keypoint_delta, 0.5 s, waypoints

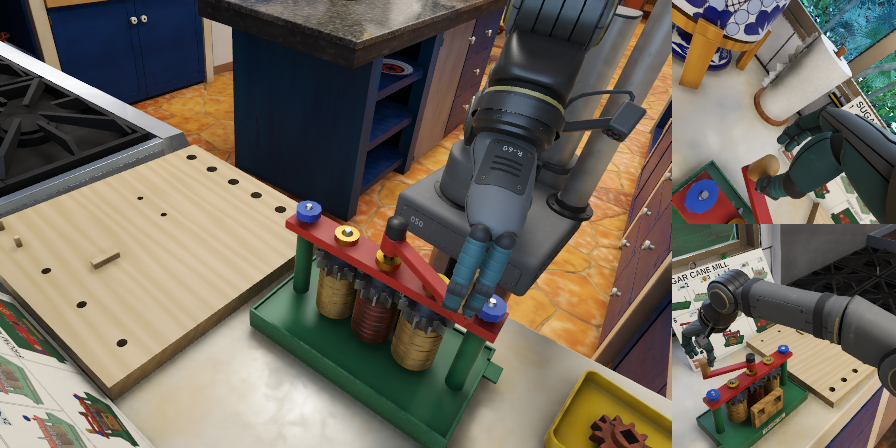R 141 250 266, 0 100 1, -42 1 -91, 44, tips 13 11 105, 18 67 105, 3 68 105. Base. Camera 471, 7 61 79, 99 -11 0

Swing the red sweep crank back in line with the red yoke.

R502502501498501494503501505t499504500i500498500m500499500 B500500500
